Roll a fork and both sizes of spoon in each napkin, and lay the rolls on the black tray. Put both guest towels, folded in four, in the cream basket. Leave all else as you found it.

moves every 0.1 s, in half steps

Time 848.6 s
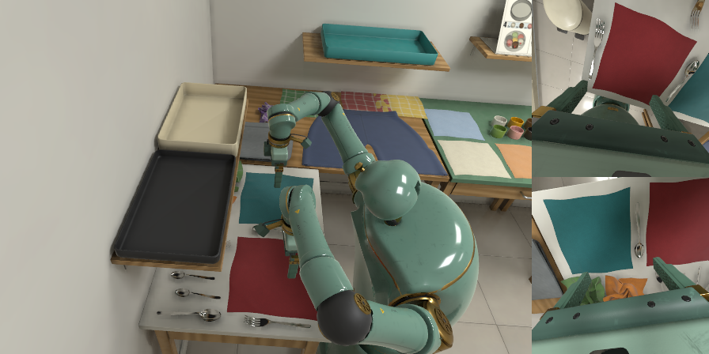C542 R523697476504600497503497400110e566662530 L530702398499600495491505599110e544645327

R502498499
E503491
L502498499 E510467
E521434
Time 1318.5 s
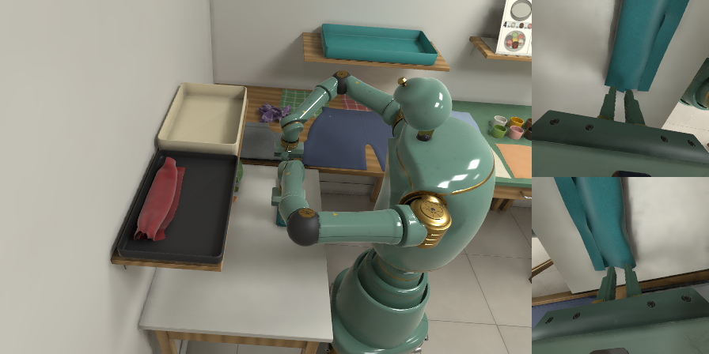C542 R537741531497600497400497507016e588666579 L534740466495600501600505498016e537669396

R500498500500500500538 L500500502500500500540
R500502500 L500502502
R498506500 L500504502
R498510499 L499506504
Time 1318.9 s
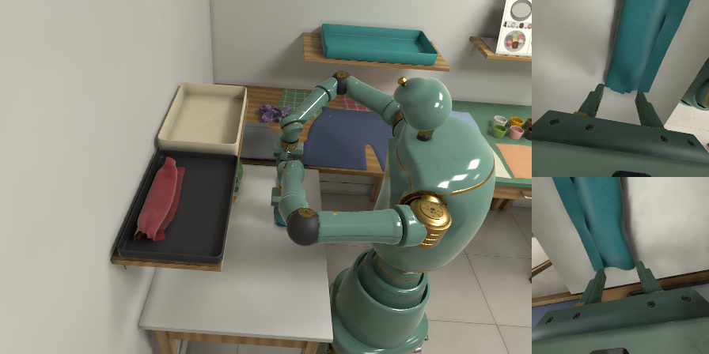C542 R537742531497600497400498507054e588667579 L534741466495600501600505498056e536670397

R499512496 L499510506
R499510496 L499510506
L501508504
R500500500
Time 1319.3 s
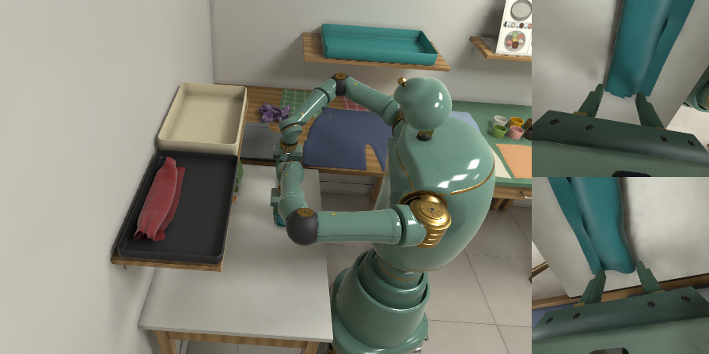C542 R537744530497600497400498507054e587668579 L533743467495600501600505498056e536671398

R500500500
hold
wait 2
R500502500 L500504500
R500506500 L500508500
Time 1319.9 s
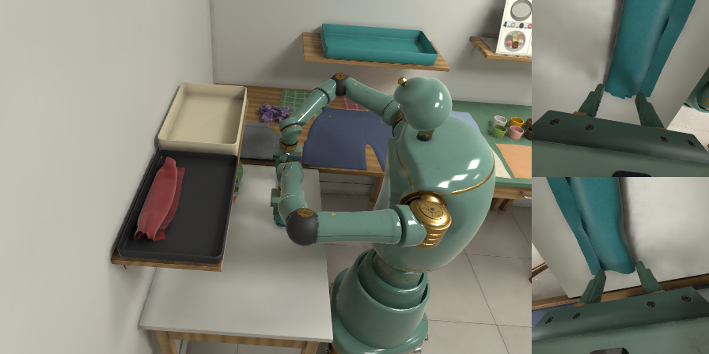C542 R536745531497600497400498507054e587668578 L533744467495600501600505498056e536671398

R500512500 L500512500
R502518500 L500516500
R501520498 L500518500
R501518498 L500518500
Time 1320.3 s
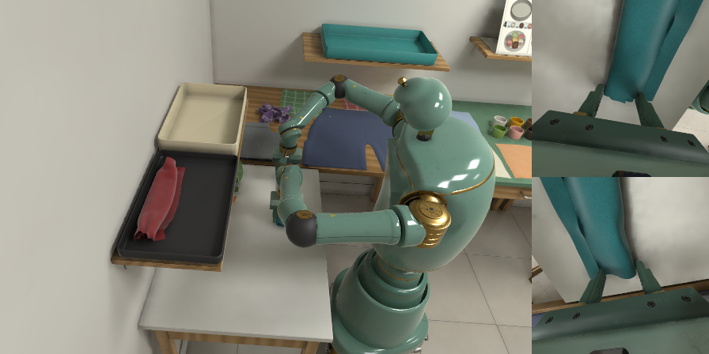C542 R536748530497600497400498507054e586670578 L533747468495600501600505498056e536674399

R500514500 L500514500
R500508500 L500510500
R500504500
hold
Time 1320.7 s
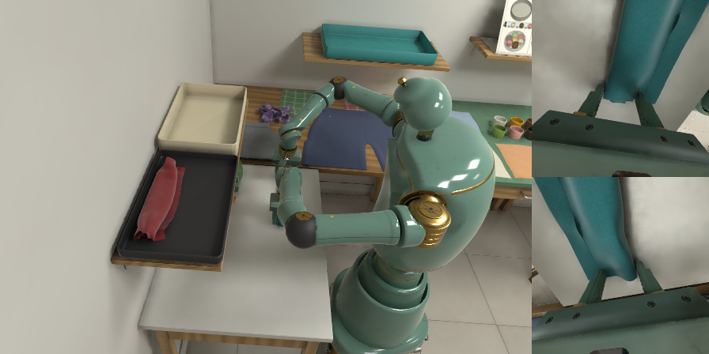C542 R536750530497600497400498507054e586672578 L533749468495600501600505498056e536675399

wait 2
R502498500500500502496 L502500500502500500496
hold
R500500500500500500496 L502498500500500500500
R500500500 L500498500500500500496
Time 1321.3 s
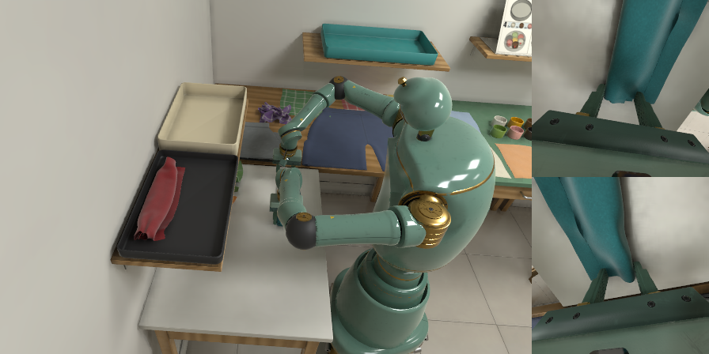C542 R536750530497600497400497507046e586672578 L533749468495600502600505498052e537675399

R500500500500500500496
L500500500500500500496
R502498500500500500496
L502500500500500500496
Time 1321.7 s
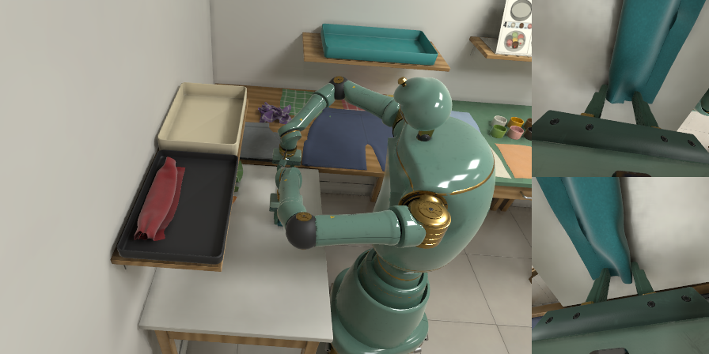C542 R536750530497600497400497507038e586672578 L533749468495600502600505498044e537676399

R500500500500500500496
R500500500 L500498500500500500496
R500500500500500500496
L500500500500500500496
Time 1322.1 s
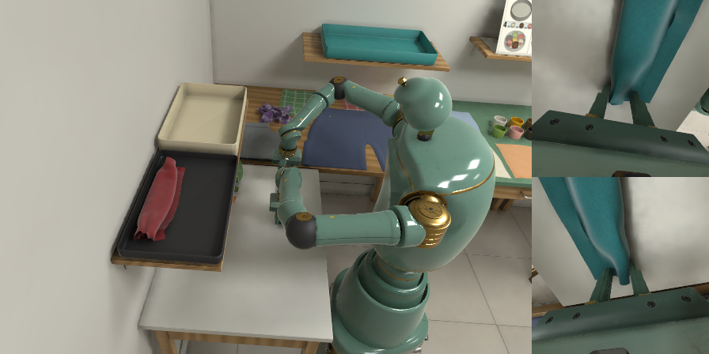C542 R536750530497600497400497507030e586672578 L533749468495600502600505498036e536675399

R502498500500500500496
L502500500500500500496
R500500500500500500496
L500500500500500502496
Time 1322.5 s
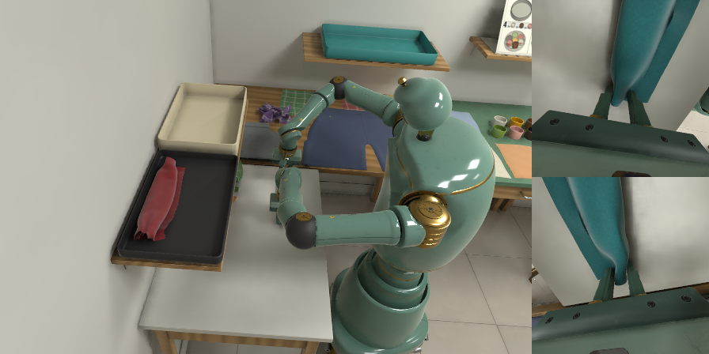C542 R536750530497600497400498507022e586672578 L533749468496600502600504498028e537676399

R500500500500500500496
L500500500498500500496
R502500500500500502496
L502500500500500500496
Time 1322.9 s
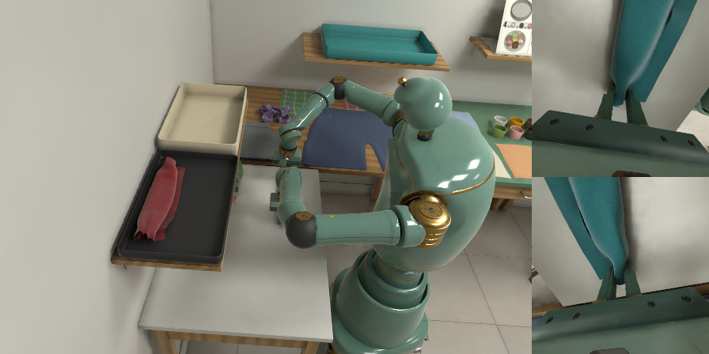C542 R536750530497600497400497507014e586672578 L533749468495600501600505498021e536675399

R500498500500500500496
L500500498500500500496
R500500500500500500497
L500500500500500500496
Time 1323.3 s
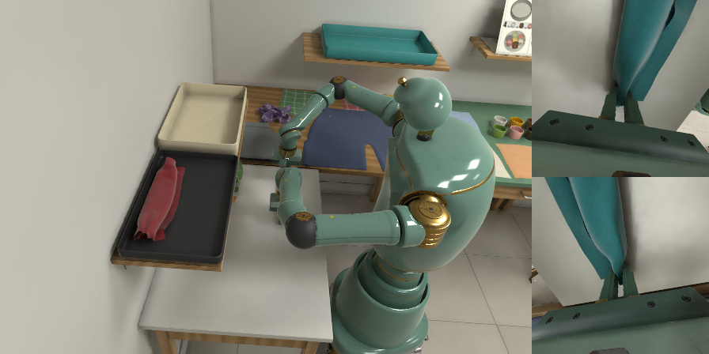C542 R536750530497600497400497507009e586672578 L533749468495600502600505498013e536675399

R502500500500500500497
hold
R500500500500500500497
L502500500500500500497
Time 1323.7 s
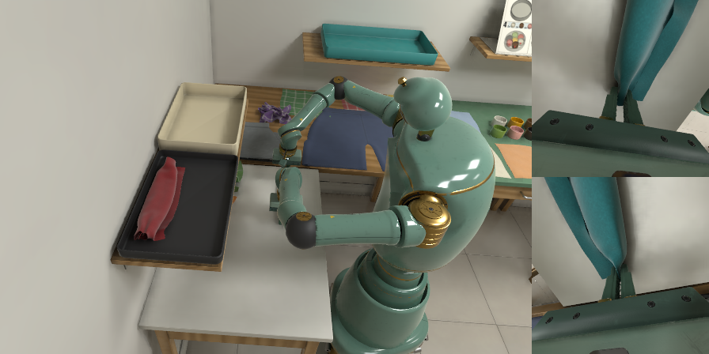C542 R536750530497600497400497507004e586672578 L533749468495600502600505498012e536675399

hold
hold
hold
R500500502500500500506
hold
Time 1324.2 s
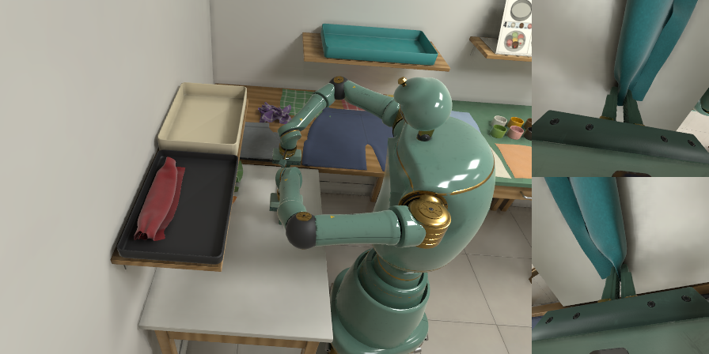C542 R536750530497600496400497507005e586672578 L533749468495600502600505498011e536675399

hold
R502500500
hold
hold
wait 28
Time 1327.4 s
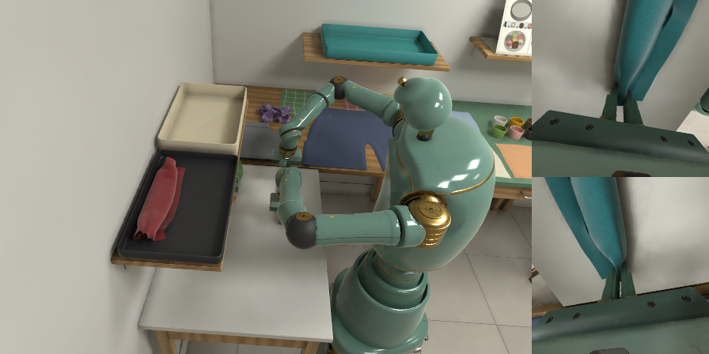C542 R536750530497600496400497507005e586672578 L533749468495600502600505498011e536675399

hold
hold
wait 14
R500498500 L502498500
R500496500 L502496500
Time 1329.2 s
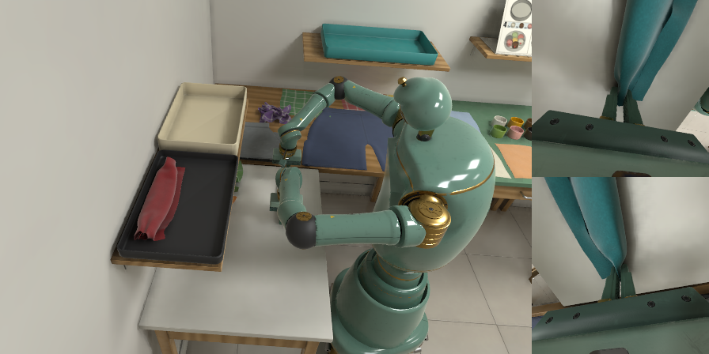C542 R536750530497600496400498507005e586672578 L533749468495600502600505498011e536675399

R500492500 L502494500500500500497
R500490502 L501490498
R500490502 L500490498
hold
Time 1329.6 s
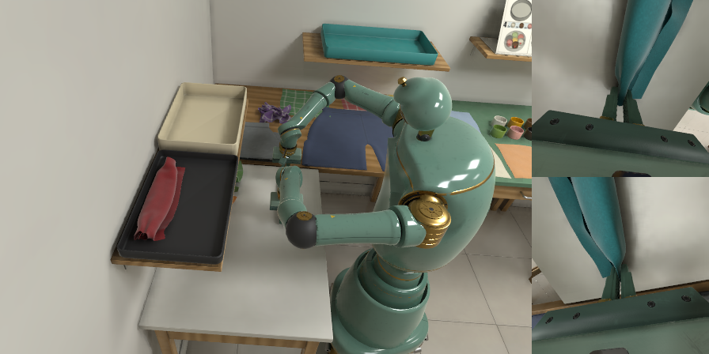C542 R536749530497600496400497507005e586671578 L533748467495600502600505498011e536674398

R500496500 L500496500
hold
hold
hold
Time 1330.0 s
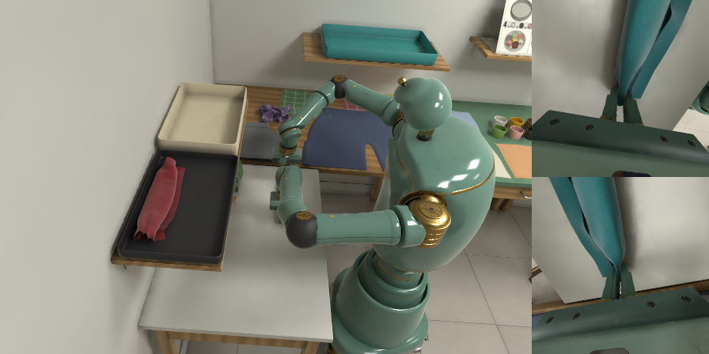C542 R536748530497600497400497507005e586670578 L533747468495600502600505498011e536674398

hold
hold
hold
hold
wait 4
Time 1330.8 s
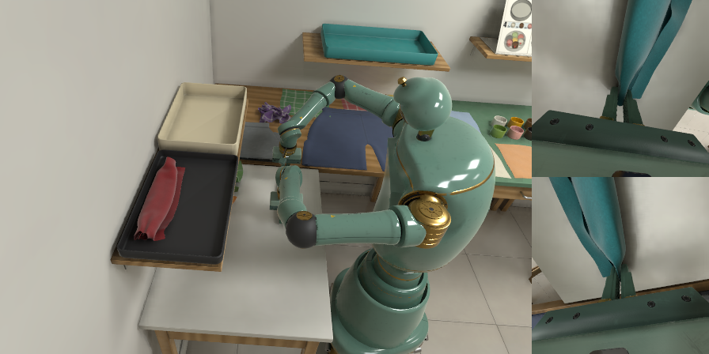C542 R536748530497600497400497507005e586670578 L533747468495600502600505498011e536674398

hold
hold
R502494500 L500494500
R502490500 L500490500
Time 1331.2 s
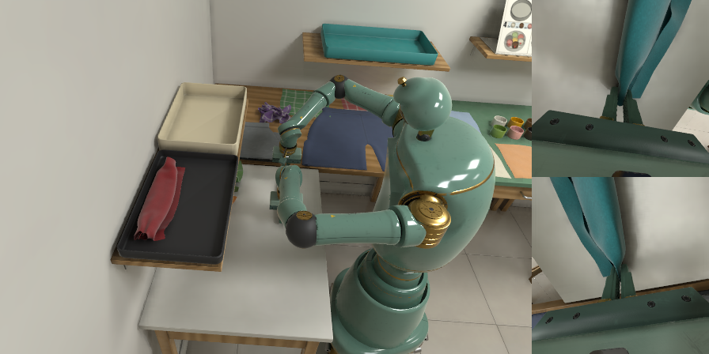C542 R536748530497600497400497507005e586670578 L533747468495600502600505498011e536674398

R502484500 L500484500
R502478500 L500478498
R502474500 L500474498
R502472500 L500472498
